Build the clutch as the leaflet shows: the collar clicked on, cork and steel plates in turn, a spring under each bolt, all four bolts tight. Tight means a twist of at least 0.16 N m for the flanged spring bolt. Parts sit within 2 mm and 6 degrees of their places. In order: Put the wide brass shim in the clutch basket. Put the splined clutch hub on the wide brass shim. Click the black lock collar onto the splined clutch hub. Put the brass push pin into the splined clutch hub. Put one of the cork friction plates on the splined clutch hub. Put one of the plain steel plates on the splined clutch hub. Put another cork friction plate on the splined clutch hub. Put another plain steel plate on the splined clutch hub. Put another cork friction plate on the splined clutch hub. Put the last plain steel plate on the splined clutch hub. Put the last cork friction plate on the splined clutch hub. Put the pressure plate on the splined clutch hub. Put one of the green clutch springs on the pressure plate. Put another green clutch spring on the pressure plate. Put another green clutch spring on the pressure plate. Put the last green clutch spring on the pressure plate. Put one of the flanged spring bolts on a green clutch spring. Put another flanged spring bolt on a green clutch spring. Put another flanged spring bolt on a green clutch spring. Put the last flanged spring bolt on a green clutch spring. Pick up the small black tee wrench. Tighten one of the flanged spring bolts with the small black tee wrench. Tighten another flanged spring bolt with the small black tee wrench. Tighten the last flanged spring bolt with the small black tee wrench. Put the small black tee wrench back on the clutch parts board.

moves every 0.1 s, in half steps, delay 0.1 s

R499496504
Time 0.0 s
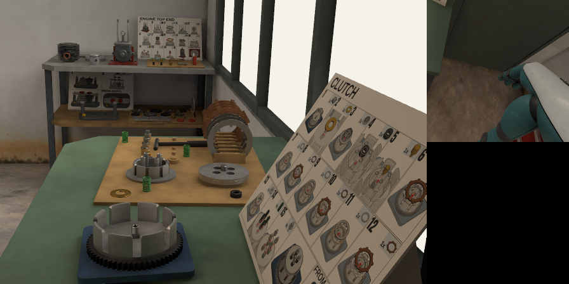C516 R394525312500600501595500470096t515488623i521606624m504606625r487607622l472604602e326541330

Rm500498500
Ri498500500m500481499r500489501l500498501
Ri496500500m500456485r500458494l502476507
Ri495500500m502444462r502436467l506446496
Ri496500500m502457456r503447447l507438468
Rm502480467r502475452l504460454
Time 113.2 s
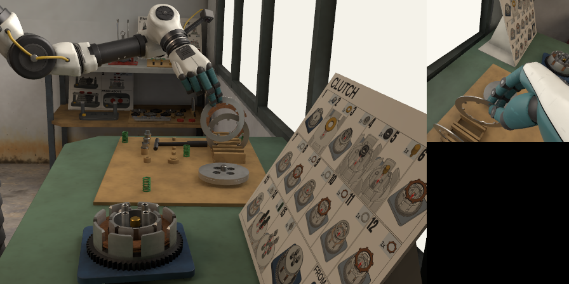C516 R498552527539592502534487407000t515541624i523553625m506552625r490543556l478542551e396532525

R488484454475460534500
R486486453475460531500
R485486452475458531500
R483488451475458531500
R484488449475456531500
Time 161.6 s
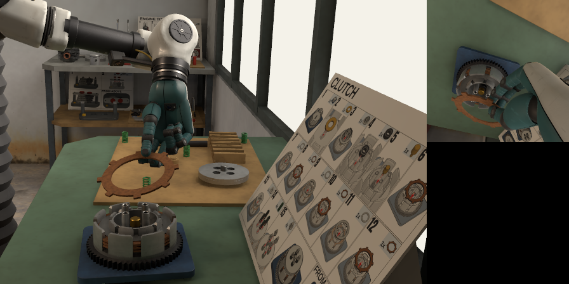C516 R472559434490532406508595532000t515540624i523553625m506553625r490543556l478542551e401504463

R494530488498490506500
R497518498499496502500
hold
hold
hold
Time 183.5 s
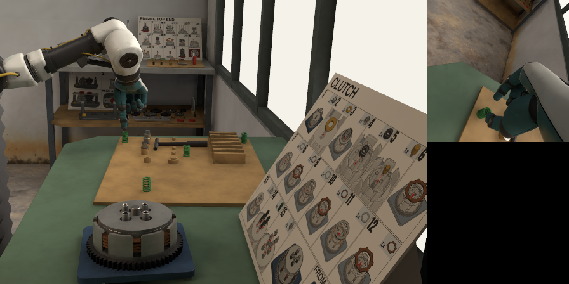C516 R441578564500600500496500600012t515528624i515566626m506543574r490541566l478539560e369544529

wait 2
R500510497
R501522493
R499528492
R498524499
hold
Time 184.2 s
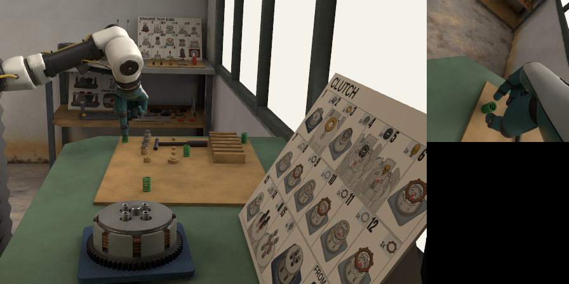C516 R442583563500600500496500600012t515528624i515566626m506543574r490541566l478539560e369544527

R498502503
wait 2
Rt500505500i500494500
hold
Ri500494500
Rt500504500i501493500
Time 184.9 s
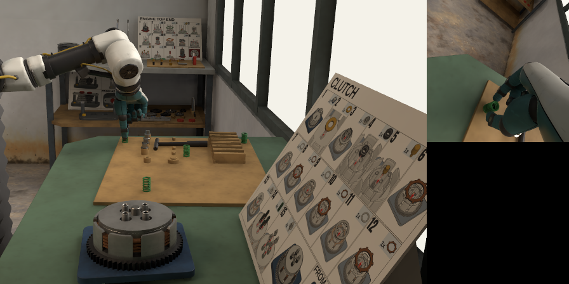C516 R442584563500600500496500600006t515531624i515561626m506543574r490541566l478539560e369544527

Rt501502499i501496499
Rt501504499i501495498m500500498r500500498l501500498
Rm500500497r500500497
Rt500507499i500494499l501500497
Rm500500497r500500497l500500497
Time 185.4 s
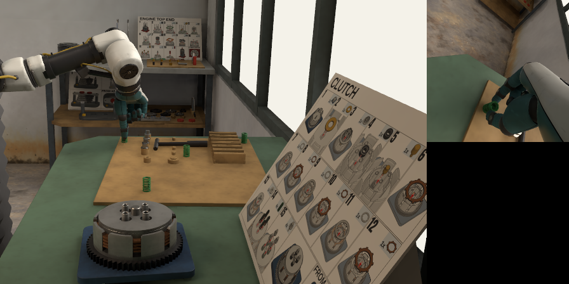C516 R442584563500600500496500600005t515531624i516559625m506544572r490541564l479539558e369544527

hold
hold
R499490502i501494498m500500498l500501499
R498480499
R501472496500502500500
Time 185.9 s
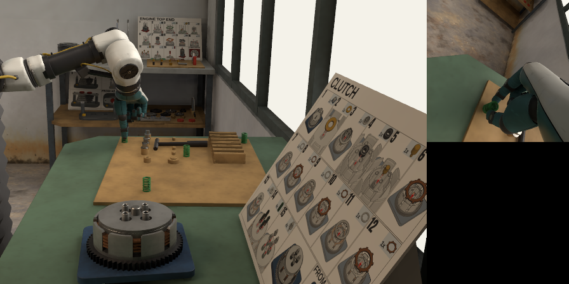C516 R442583563500600500496500600004t515532625i516559626m506544569r490541561l478539555e369544527

R504470485499508502500
R513470464497518500500
R524472440496530502500
R533474416496542502500
R537474399496550502500i501494498r500501499
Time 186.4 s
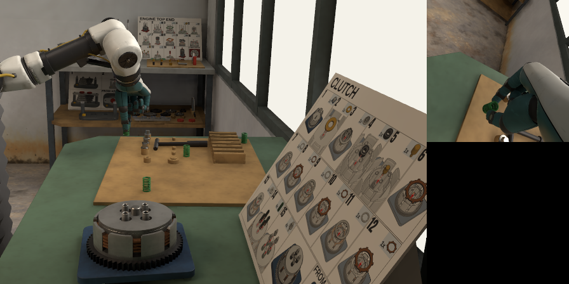C516 R446576554499600498512502599004t515532625i516559626m506544568r490541561l478540555e371545517

R537476389496552502500l500500499
R537476386499552502500
R536474383497552500500
R536472381497550500500
R535474382496546499500
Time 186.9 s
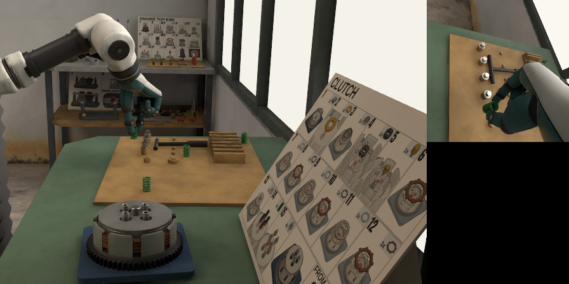C516 R455570524496600497555505583004t515532625i516559626m506544568r490542560l478540554e371540488

R533476381496544499500
R533478381496542499500
R532478380494540498500
R530480378493540499500
R529480380493542499500
